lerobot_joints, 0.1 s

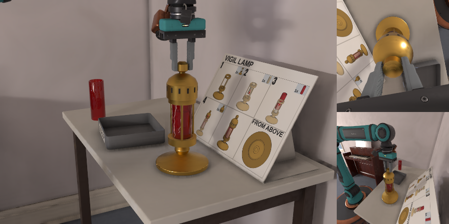R joints 0 -6 97 0 89 -77, 594 -2 284, 0 0 -100, -97 23 0, 31. Camera 29 -873 482, 49 82 -30, 86 -52 -1
{"j1.pos": 0.2, "j2.pos": -6.1, "j3.pos": 97.3, "j4.pos": 0.1, "j5.pos": 88.8, "j6.pos": -76.8, "grip.pos": 28}

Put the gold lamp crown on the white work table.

{"j1.pos": 0.3, "j2.pos": -6.1, "j3.pos": 96.7, "j4.pos": 0.1, "j5.pos": 89.5, "j6.pos": -75.3, "grip.pos": 1}
